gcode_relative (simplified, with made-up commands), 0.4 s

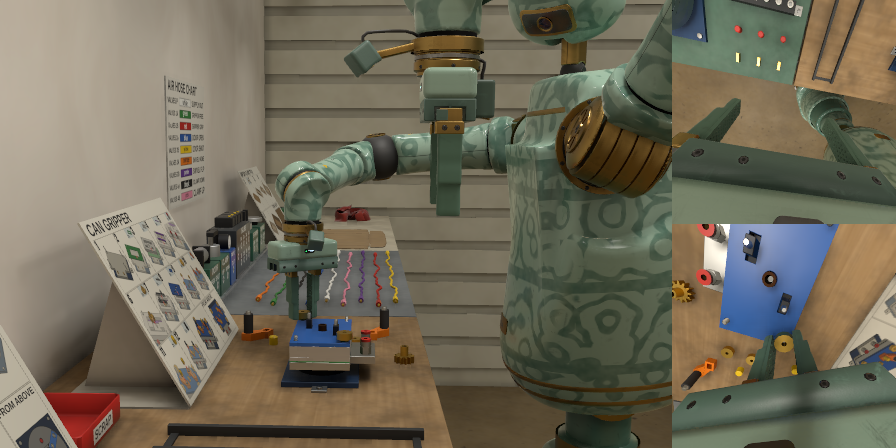R 476 -75 89, 0 1 -100, 82 57 0, 24. L 275 413 325, 0 0 -100, 0 -100 0, 110. Base. Camera 324 1140 384, 8 -99 -12, -100 -8 0

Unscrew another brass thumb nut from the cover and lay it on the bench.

T1 G91 G1 X-0.4 Y-0.3 Z0.1 A-0.4 B0.1 C46.5 S0.0
